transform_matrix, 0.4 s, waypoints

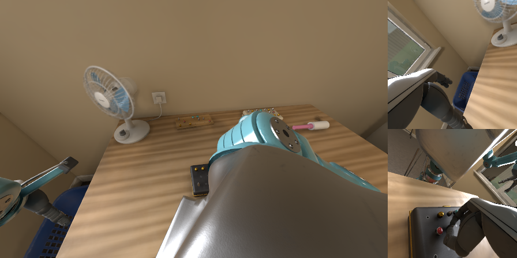R 99 -399 52, 2 6 -100, 36 93 6, 1, tips 18 34 107, 19 55 109, 7 45 63. L 471 -43 225, 0 0 -100, -100 0 0, 96, tips 15 12 123, 21 -106 124, 4 -106 125. Base. Head -68 42. Camera 123 -78 562, 28 -69 -67, -93 -38 0
right matrix: -0.934 0.358 0.024 0.099 0.358 0.932 0.059 -0.399 -0.001 0.064 -0.998 0.052; gripper: 0.001; thumb: 0.018 0.034 0.107; index: 0.019 0.055 0.109; middle: 0.007 0.045 0.063
left matrix: 0.001 -1.000 -0.003 0.471 -1.000 -0.001 0.001 -0.043 -0.001 0.003 -1.000 0.225; gripper: 0.096; thumb: 0.015 0.012 0.123; index: 0.021 -0.106 0.124; middle: 0.004 -0.106 0.125
base: 0.000 0.000 0.000
head: -1.182 0.730

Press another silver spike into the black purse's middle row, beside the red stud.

right matrix: -0.934 0.358 0.024 0.099 0.358 0.932 0.059 -0.400 -0.001 0.064 -0.998 0.061; gripper: 0.000; thumb: 0.019 0.042 0.103; index: 0.020 0.049 0.105
left matrix: 0.001 -1.000 -0.005 0.471 -1.000 -0.001 0.001 -0.043 -0.001 0.005 -1.000 0.225
head: -1.180 0.731
